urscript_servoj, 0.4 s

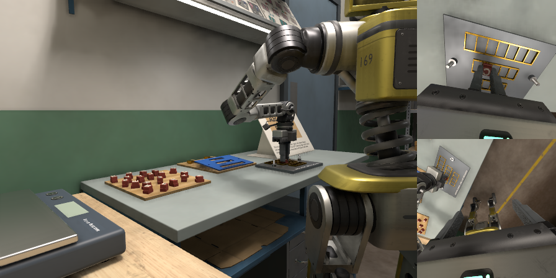R joints 107 35 -72 102 -69 113 -106, 382 -129 374, 0 0 -100, 0 -100 0, 110. L joints 57 25 -67 85 -120 94 95, 475 113 38, 0 0 -100, 68 -74 0, 17. Torso joints 481. Base. Camera -623 392 227, 99 4 -9, 4 -100 -2
servoj([1.8684, 0.6083, -1.2649, 1.7875, -1.2029, 1.9659, -1.8478]) # right
rq_move(0) # right
servoj([0.9926, 0.4384, -1.1764, 1.4759, -2.0951, 1.6319, 1.6580]) # left
rq_move(216) # left
set_torso([0.481])
set_base([0.000, 0.000, 0.0000])

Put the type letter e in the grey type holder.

servoj([0.9964, 0.4394, -1.1743, 1.4804, -2.0917, 1.6382, 1.6602]) # left
rq_move(181) # left
